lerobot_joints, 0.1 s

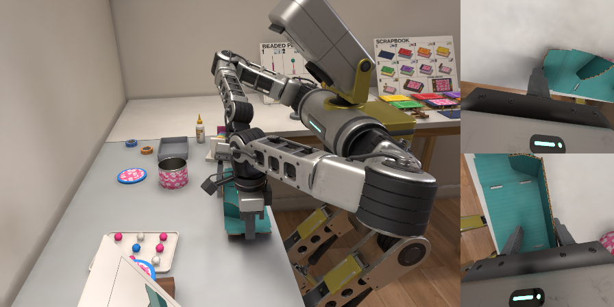R joints 113 30 -107 129 86 -52 15, 342 7 823, 21 40 -89, 98 -11 17, 60. L joints 123 57 -114 128 106 -85 59, 336 214 836, -1 2 -100, -12 -99 -2, 0. Torso joints 229. Base. Camera 461 789 1321, -13 -89 -44, -99 16 -3
{"right_j1.pos": 113.0, "right_j2.pos": 30.4, "right_j3.pos": -106.6, "right_j4.pos": 128.5, "right_j5.pos": 86.3, "right_j6.pos": -52.0, "right_j7.pos": 15.4, "right_grip.pos": 54, "left_j1.pos": 122.9, "left_j2.pos": 57.3, "left_j3.pos": -113.8, "left_j4.pos": 127.6, "left_j5.pos": 106.3, "left_j6.pos": -84.7, "left_j7.pos": 58.8, "left_grip.pos": 0, "t1.pos": 228.9, "forward.pos": 0.0, "left.pos": 0.0, "turn_left.pos": 0.0}

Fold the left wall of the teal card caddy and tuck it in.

{"right_j1.pos": 112.2, "right_j2.pos": 29.4, "right_j3.pos": -108.1, "right_j4.pos": 129.0, "right_j5.pos": 82.5, "right_j6.pos": -51.7, "right_j7.pos": 18.1, "right_grip.pos": 54, "left_j1.pos": 123.9, "left_j2.pos": 55.6, "left_j3.pos": -111.7, "left_j4.pos": 126.9, "left_j5.pos": 109.4, "left_j6.pos": -85.1, "left_j7.pos": 59.9, "left_grip.pos": 0, "t1.pos": 227.9, "forward.pos": 0.0, "left.pos": 0.2, "turn_left.pos": 0.0}
